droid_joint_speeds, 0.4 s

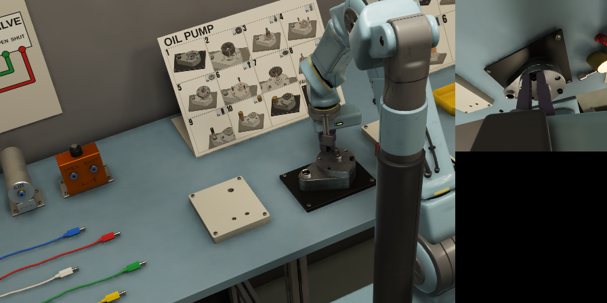R joints -2 21 -6 120 -9 45 -3, 476 -24 73, 0 0 -100, -25 -97 0, 9. Torso joints 437. Camera -518 540 972, 75 -25 -61, -40 -91 -12

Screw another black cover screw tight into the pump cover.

[-0.45, 0.06, -0.58, -0.03, 0.31, 0.05, 1.90, 0.99, 0.000]
